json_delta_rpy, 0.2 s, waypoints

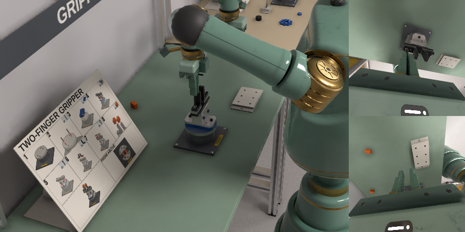R 422 -270 1045, -1 0 -100, -100 -1 1, 16. L 426 56 1069, 0 0 -100, 2 -100 0, 4. Base. Camera -87 1283 1923, 35 -74 -58, -92 -39 -6

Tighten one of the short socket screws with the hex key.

{"right": {"position": {"x": -0.4, "y": 0.2, "z": 0.4}, "rotation": {"roll": 0.2, "pitch": -0.2, "yaw": -0.4}}, "left": {"position": {"x": 0.3, "y": 0.8, "z": -3.4}, "rotation": {"roll": -0.1, "pitch": 0.1, "yaw": -16.0}, "grip": 0.00}, "base": {"forward": 0.2, "left": -0.5, "turn_left": 0.0}}
